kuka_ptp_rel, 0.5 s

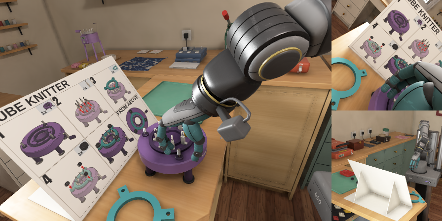R joints -22 -2 -9 108 -27 44 44, 489 51 182, 0 0 -100, 95 -30 0, 40, tips 13 13 104, 18 65 105, 3 66 105. Torso joints 539. Base. Camera 439 299 425, 23 -82 -52, -97 -20 -11

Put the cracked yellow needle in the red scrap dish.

PTP_REL {A1 0.17, A2 -0.06, A3 -0.23, A4 0.06, A5 0.37, A6 -0.19, A7 -0.54}
GRIP(40.1)
SET_base({forward 4.8, left -34.8, turn_left 0.00})
